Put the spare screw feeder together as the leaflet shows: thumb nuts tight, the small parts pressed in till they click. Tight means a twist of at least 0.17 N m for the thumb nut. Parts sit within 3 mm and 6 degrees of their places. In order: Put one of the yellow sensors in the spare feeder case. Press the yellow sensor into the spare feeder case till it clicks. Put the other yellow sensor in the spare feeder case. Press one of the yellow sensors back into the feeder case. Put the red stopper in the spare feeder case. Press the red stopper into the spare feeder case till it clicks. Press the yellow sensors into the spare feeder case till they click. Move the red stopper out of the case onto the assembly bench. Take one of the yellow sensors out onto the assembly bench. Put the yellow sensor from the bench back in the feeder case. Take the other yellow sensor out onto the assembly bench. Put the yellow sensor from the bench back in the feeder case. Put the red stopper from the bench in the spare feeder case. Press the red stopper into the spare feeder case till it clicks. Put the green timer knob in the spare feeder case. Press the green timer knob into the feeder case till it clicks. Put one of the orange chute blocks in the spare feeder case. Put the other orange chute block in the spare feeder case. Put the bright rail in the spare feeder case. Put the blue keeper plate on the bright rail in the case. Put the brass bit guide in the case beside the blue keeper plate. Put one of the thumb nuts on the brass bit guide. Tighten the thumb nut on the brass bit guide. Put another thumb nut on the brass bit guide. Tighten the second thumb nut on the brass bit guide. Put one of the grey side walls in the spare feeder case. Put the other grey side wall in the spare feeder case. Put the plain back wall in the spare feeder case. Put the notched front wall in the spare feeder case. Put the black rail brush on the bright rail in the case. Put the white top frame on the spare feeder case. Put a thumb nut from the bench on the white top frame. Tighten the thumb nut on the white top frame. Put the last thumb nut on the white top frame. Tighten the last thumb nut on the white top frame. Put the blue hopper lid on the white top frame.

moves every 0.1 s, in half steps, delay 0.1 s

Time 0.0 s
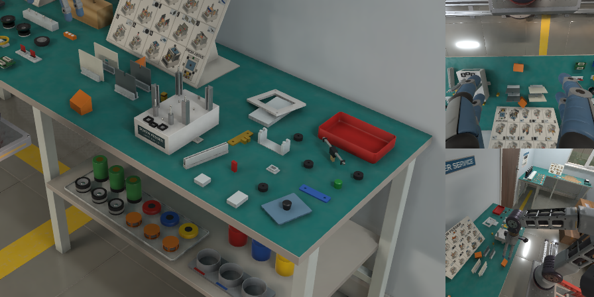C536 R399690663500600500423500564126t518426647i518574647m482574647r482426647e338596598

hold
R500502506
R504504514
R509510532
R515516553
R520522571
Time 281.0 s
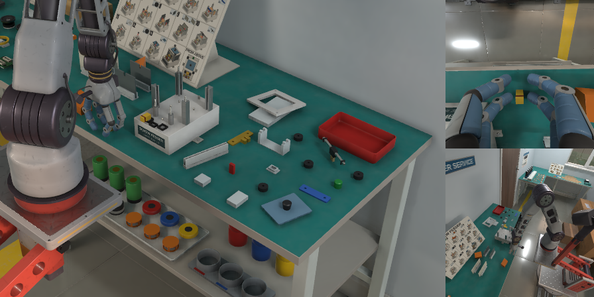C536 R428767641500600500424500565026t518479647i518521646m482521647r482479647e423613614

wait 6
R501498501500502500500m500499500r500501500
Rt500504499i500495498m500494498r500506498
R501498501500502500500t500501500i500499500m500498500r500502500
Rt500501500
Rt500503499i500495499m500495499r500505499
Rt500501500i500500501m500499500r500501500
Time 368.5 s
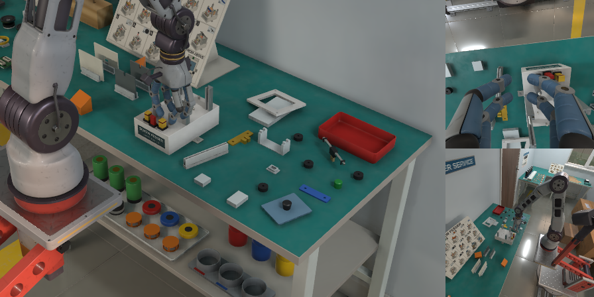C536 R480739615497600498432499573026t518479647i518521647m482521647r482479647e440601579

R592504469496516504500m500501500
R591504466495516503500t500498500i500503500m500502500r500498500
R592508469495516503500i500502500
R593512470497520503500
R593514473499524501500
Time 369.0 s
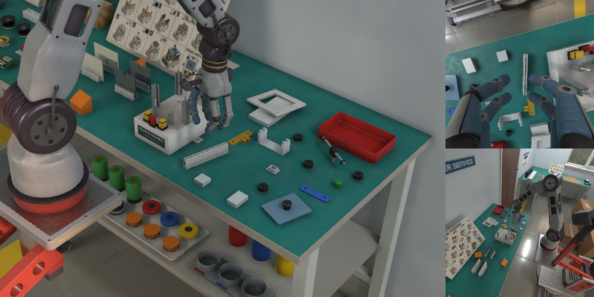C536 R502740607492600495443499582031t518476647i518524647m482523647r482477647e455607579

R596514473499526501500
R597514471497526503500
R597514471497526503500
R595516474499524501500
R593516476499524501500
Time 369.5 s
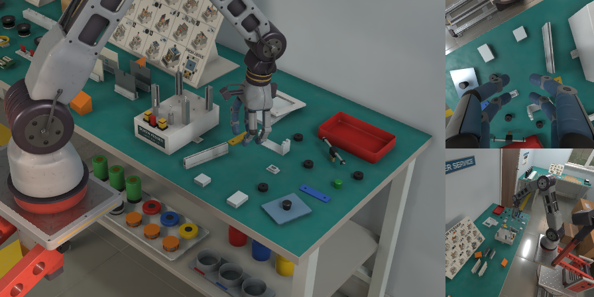C536 R526744600488599496462499593032t518476647i518524647m482524647r482477647e472617577

R592518475499524501500
R593518473497526503500
R593516473497526503500
R593514476500526503500
R592514477500526503500
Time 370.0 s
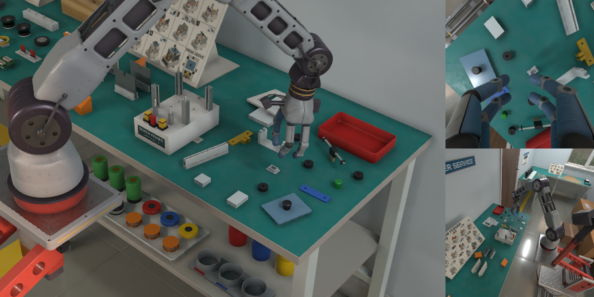C536 R549748593485599498483500599032t518476647i518524647m482524647r482477647e488630574

R591522476499524501500
R588528479499522501500
R574538486499514501500
R556546494500506500500
R534542498
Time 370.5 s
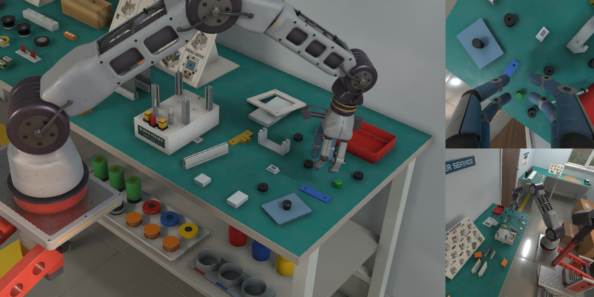C536 R570755588482598500501500600032t518476647i518524647m482524647r482477647e501648572

R520528499
R508514499
hold
hold
hold
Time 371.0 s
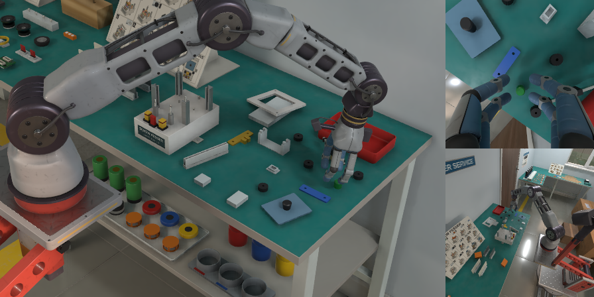C536 R574760588483598500501500600032t518476647i518524647m482524647r482477647e504652572

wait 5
R500504500
R499508501t500501500i500499500m500499500
R499518501
R499524501t500502500i500498500m500498500r500502500
R500528500t500501500m500499500
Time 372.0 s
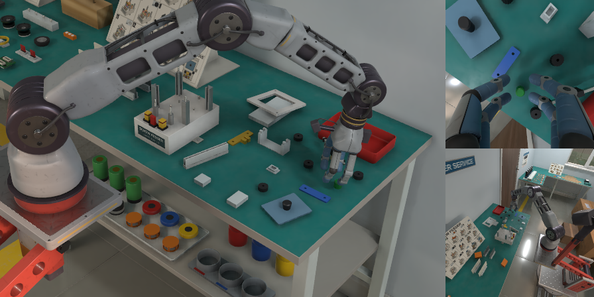C536 R573762588483598500501500600030t518477647i518523647m482523647r482477647e504653572

R500526500t500501500m500499500
R500522500i500499500
R500514500
R500506500
hold
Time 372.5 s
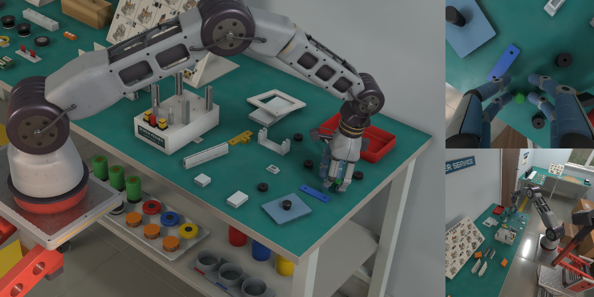C536 R573767588483598500501500600027t518478647i518522647m482522647r482478647e505656573

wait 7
Rt500501500i500499500m500499500r500502500
Rt500505499i500494498m500493498r500507498
Rt500501500i500499500m500499500r500502500
Rt500503500i500497500m500497500r500504500
Rt500504501i500497501m500497501r500504501
Rt500505500m500496500r500505500
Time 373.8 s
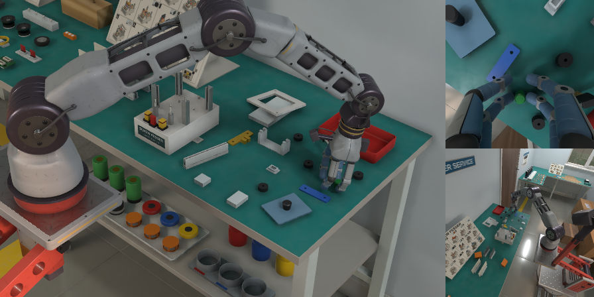C536 R573767588483598500501500600021t518482647i518519646m482518646r482483647e505656573

Rt500505500i500496500m500495500r500505500
Rt500501499i500499500m500498499r500503499
Rt500504498i500494498m500492497r500508497
Rt500507497i500489496m500486495r500514494
Rt500510496i500485494m500482493r500518492
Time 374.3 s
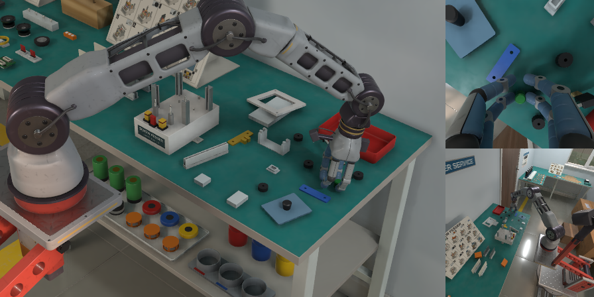C536 R573767588483598500501500600005t518490645i518511645m482516647r482485647e505656573

Ri500489495
Ri500494497m500483493
hold
hold
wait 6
R500490500
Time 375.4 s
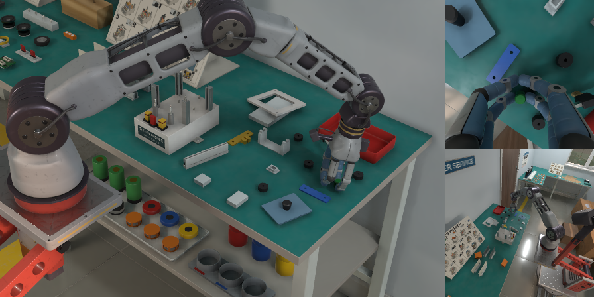C536 R573767588483598500501500600000t518493644i518505643m482516646r482486646e505656573

R499478501
R493460507
R484450515
R468442527
R454440537
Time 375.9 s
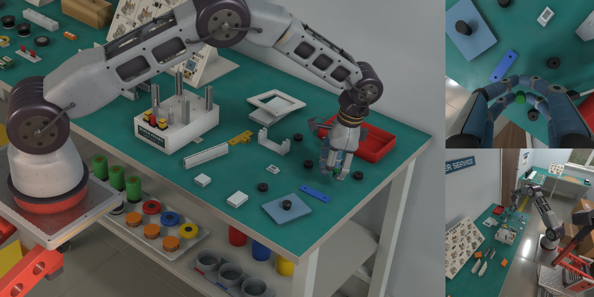C536 R570758591483599501501500600000t518493644i518505643m482516646r482486646e501648574

R443440549
R442440553
R439442553
R438444552
R437446553
